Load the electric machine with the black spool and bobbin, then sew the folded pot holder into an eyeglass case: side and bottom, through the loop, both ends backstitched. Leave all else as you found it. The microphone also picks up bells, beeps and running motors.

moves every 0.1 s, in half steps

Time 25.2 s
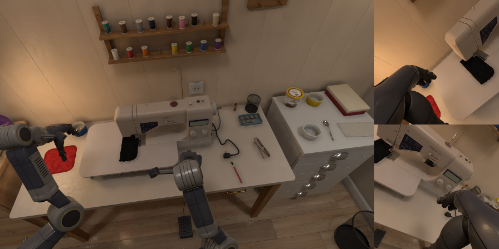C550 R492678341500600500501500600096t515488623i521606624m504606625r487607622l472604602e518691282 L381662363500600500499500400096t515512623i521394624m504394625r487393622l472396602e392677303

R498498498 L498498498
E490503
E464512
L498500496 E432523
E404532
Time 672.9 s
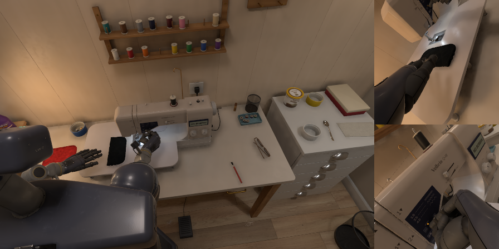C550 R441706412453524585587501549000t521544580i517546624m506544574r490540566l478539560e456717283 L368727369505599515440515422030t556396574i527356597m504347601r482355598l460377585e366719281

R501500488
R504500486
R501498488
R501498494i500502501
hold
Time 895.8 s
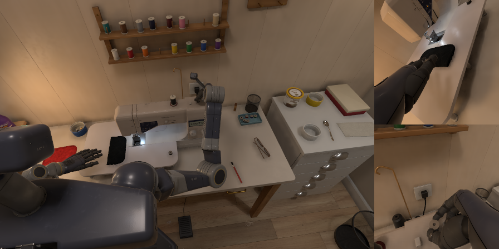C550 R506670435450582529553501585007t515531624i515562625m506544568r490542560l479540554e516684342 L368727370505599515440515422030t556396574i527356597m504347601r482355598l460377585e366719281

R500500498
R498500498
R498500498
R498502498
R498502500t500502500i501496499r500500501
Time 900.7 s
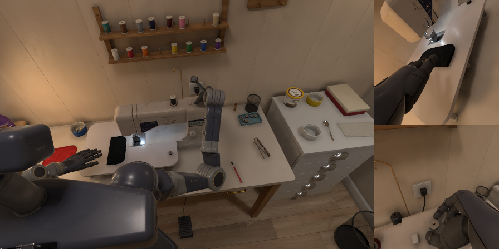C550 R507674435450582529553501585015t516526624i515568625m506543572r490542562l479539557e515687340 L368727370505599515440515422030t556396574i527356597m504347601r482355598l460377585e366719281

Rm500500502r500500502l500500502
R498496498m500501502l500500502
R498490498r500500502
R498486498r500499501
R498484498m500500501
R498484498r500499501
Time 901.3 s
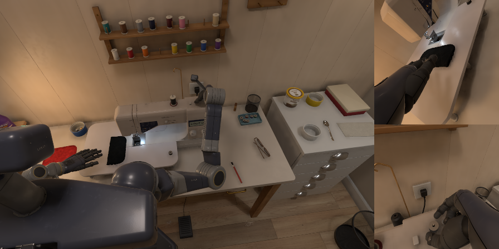C550 R507672435450582529553501585017t515525624i515569625m506544574r490541565l479539559e515685341 L368727370505599515440515422030t556396574i527356597m504347601r482355598l460377585e366719281

R498484498
R498488498
hold
hold
hold
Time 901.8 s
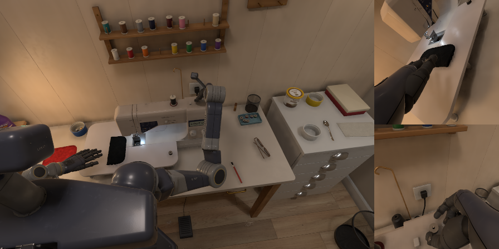C550 R507670435450582529553501585016t515525624i515569625m506543574r490540566l479539559e516684342 L368727370505599515440515422030t556396574i527356597m504347601r482355598l460377585e366719281

R484496496
R472496495500498500500
R466498496
R466498496
R466498494
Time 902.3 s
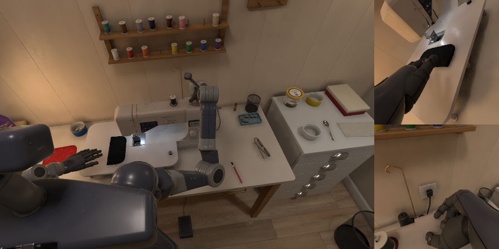C550 R499670434450582529552501585016t515525624i515569625m506543574r490540566l479539559e514685343 L368727370505599515440515422030t556396574i527356597m504347601r482355598l460377585e366719281

R468498494498500500500
R476498497e502496502
R484500498
R492504497
R496512498500498500500
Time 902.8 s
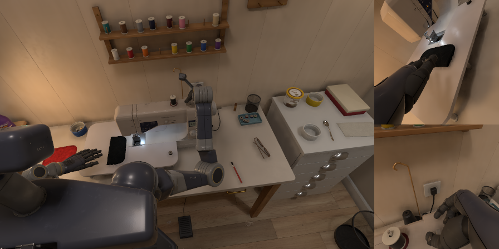C550 R495671434450582528552502585016t515525624i515569625m506543574r490540566l479539559e514686343 L368727370505599515440515422030t556396574i527356597m504347601r482355598l460377585e366719281

R498518498
R498520498
R498512498
hold
hold
hold
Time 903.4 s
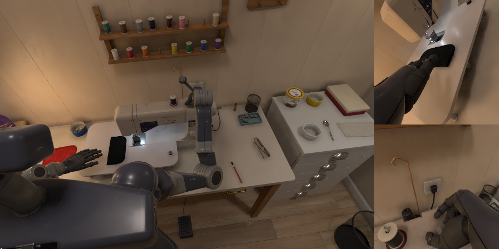C550 R495674434450582528551502586016t515525624i515569625m506543574r490540566l479539559e513688342 L368727370505599515440515422030t556396574i527356597m504347601r482355598l460377585e366719281

R502498500
R504498500i500500501
R504498498
R504498498
R506498499i499500500
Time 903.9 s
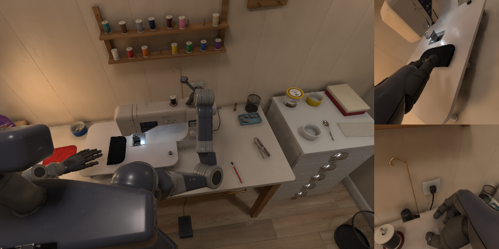C550 R497674434450582528551502586016t515525624i516568626m506543574r490540566l479539559e513688342 L368727370505599515440515422030t556396574i527356597m504347601r482355598l460377585e366719281

R504498498
R504498498
R506498499
R506500499t499500500i499501500
R506500499
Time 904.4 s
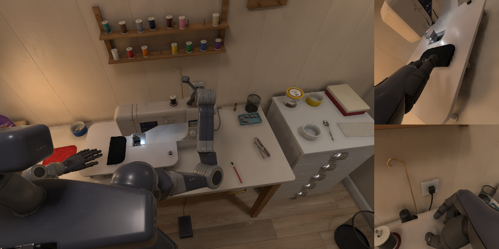C550 R498674435450582528551502586017t516524624i515568626m506543574r490540566l479539559e513688342 L368727370505599515440515422030t556396574i527356597m504347601r482355598l460377585e366719281

R506500499
R508500499t498502500
R508500499
R506500499
R504500498i500502500
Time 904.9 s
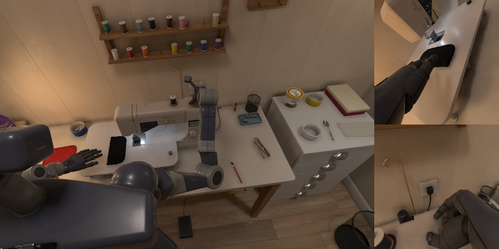C550 R500674435450582528551502586016t514525624i515568625m506543574r490540566l479539559e513687342 L368727370505599515440515422030t556396574i527356597m504347601r482355598l460377585e366719281

R504500498
R504498498t501500500
Ri499502500
R496496498
R490494497t499501500
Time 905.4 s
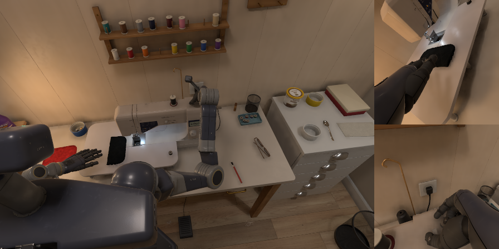C550 R500674435450582528552502586017t516524625i515570625m506544574r490540566l479539559e514687342 L368727370505599515440515422030t556396574i527356597m504347601r482355598l460377585e366719281

R490490497t499501499
R492488497t499500500i500499500
R494486497
R496486498
R496488498
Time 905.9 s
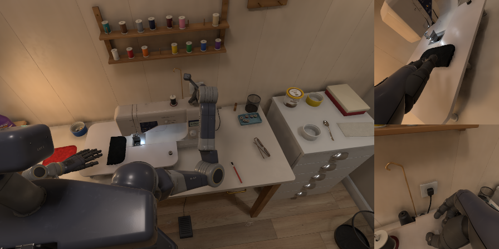C550 R499671435450582528551502586017t515525625i515569625m506544574r490540566l479539559e514686343 L368727370505599515440515422030t556396574i527356597m504347601r482355598l460377585e366719281

R496488498
R496486498
R496486498
hold
hold
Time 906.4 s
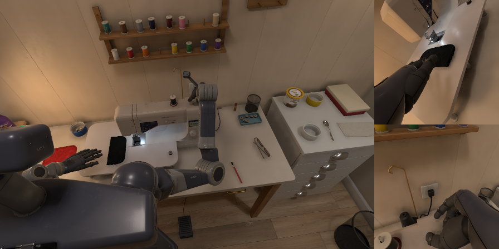C550 R499669435450582528551502586017t515525625i515569625m506544574r490540566l479539559e514684344 L368727370505599515440515422030t556396574i527356597m504347601r482355598l460377585e366719281

hold
hold
hold
hold
hold
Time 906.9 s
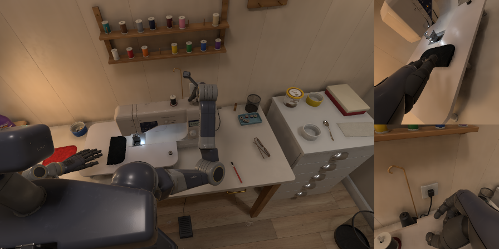C550 R499669435450582528551502586017t515525625i515569625m506544574r490540566l479539559e514684344 L368727370505599515440515422030t556396574i527356597m504347601r482355598l460377585e366719281

hold
hold
hold
hold
hold
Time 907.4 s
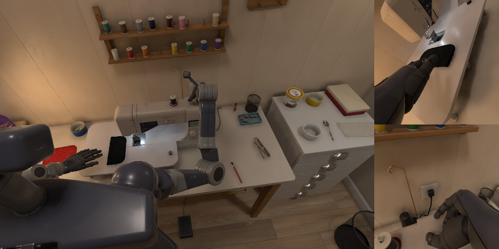C550 R499669435450582528551502586017t515525625i515569625m506544574r490540566l479539559e514684344 L368727370505599515440515422030t556396574i527356597m504347601r482355598l460377585e366719281

hold
hold
hold
hold
hold
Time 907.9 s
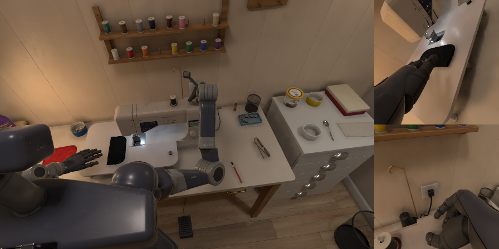C550 R499669435450582528551502586017t515525625i515569625m506544574r490540566l479539559e514684344 L368727370505599515440515422030t556396574i527356597m504347601r482355598l460377585e366719281

hold
hold
hold
hold
hold
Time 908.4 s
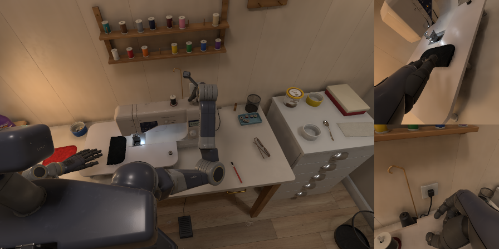C550 R499669435450582528551502586017t515525625i515569625m506544574r490540566l479539559e514684344 L368727370505599515440515422030t556396574i527356597m504347601r482355598l460377585e366719281

hold
hold
hold
hold
hold
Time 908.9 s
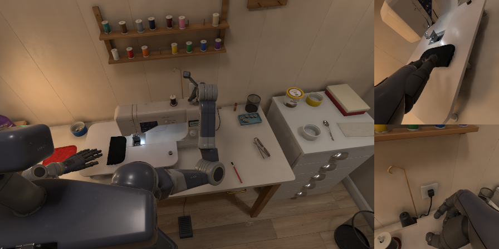C550 R499669435450582528551502586017t515525625i515569625m506544574r490540566l479539559e514684344 L368727370505599515440515422030t556396574i527356597m504347601r482355598l460377585e366719281

hold
hold
hold
hold
hold
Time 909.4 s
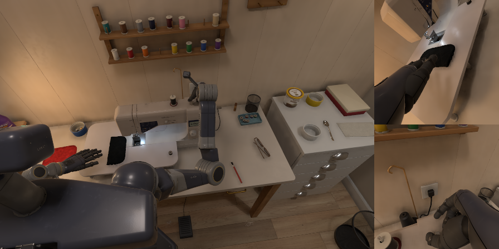C550 R499669435450582528551502586017t515525625i515569625m506544574r490540566l479539559e514684344 L368727370505599515440515422030t556396574i527356597m504347601r482355598l460377585e366719281

hold
hold
hold
hold
hold
